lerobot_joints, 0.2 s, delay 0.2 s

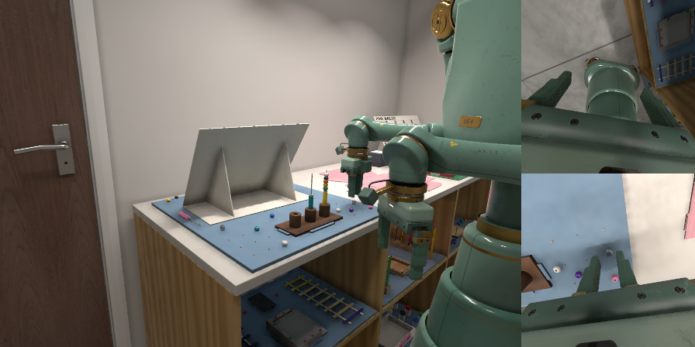R joints -13 -4 18 110 143 116 -1, 250 -321 851, 0 0 -100, -82 -57 0, 26. L joints 5 0 -27 91 40 -115 65, 334 99 848, 0 0 -100, 0 -100 0, 110. Torso joints 494. Base. Camera 657 617 1142, -9 -97 -23, -100 10 0
{"right_j1.pos": -13.4, "right_j2.pos": -3.6, "right_j3.pos": 17.8, "right_j4.pos": 109.9, "right_j5.pos": 142.5, "right_j6.pos": 116.0, "right_j7.pos": -1.3, "right_grip.pos": 24, "left_j1.pos": 5.2, "left_j2.pos": 0.3, "left_j3.pos": -26.9, "left_j4.pos": 91.0, "left_j5.pos": 40.1, "left_j6.pos": -115.2, "left_j7.pos": 65.3, "left_grip.pos": 100, "t1.pos": 494.1, "forward.pos": 0.0, "left.pos": 0.0, "turn_left.pos": 0.0}

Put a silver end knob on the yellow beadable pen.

{"right_j1.pos": -13.5, "right_j2.pos": -4.1, "right_j3.pos": 18.4, "right_j4.pos": 106.5, "right_j5.pos": 145.1, "right_j6.pos": 110.4, "right_j7.pos": 0.7, "right_grip.pos": 24, "left_j1.pos": 5.3, "left_j2.pos": 0.3, "left_j3.pos": -27.0, "left_j4.pos": 90.9, "left_j5.pos": 40.0, "left_j6.pos": -115.2, "left_j7.pos": 65.3, "left_grip.pos": 100, "t1.pos": 494.2, "forward.pos": 0.0, "left.pos": -0.1, "turn_left.pos": 0.0}
